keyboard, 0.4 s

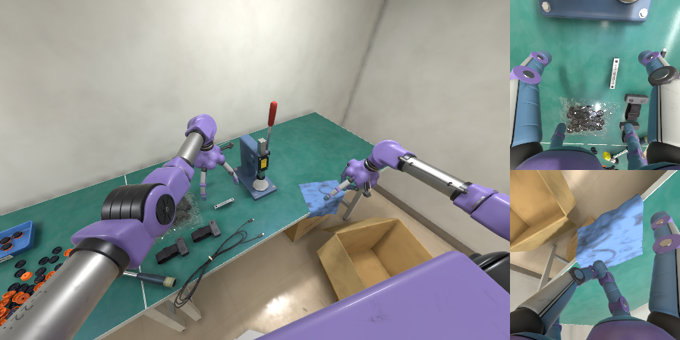R 422 672 591, -15 96 25, -51 -29 81, 0, tips 0 7 172, 127 0 172, 14 -6 170, -127 0 171. L -193 636 608, 0 100 0, 98 0 -19, 195, tips 0 110 179, 110 0 179, 0 -110 179, -110 0 179. Camera 784, 0 69 72, 100 0 0

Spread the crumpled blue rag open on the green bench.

R> a2 r14 w35 k1 e11 thumb 0 2 0 index -6 0 4 middle 2 -3 -2 ring 4 0 2
